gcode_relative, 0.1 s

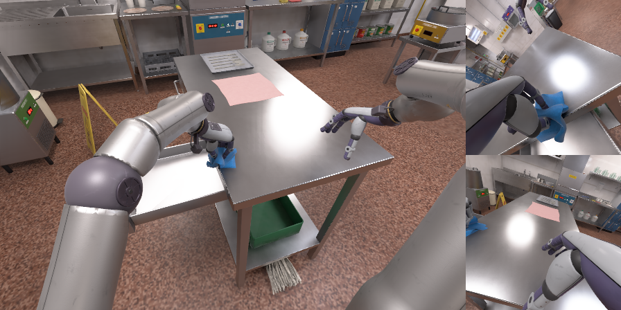R 442 -505 1004, 6 32 -95, 99 -16 1, 106, tips 16 -12 136, 28 115 137, 6 116 138, -18 116 134. L 583 -171 923, 17 2 -98, -11 99 0, 0, tips 14 -40 136, 23 -63 137, 6 -32 79, -11 -28 71. Camera 48 -28 1449, 68 -24 -69, -34 -94 0

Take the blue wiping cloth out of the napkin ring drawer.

T2 G91 G1 X-0.1 Y-13.1 Z-0.9 A0.5 B-0.7 C0.0 S0.1
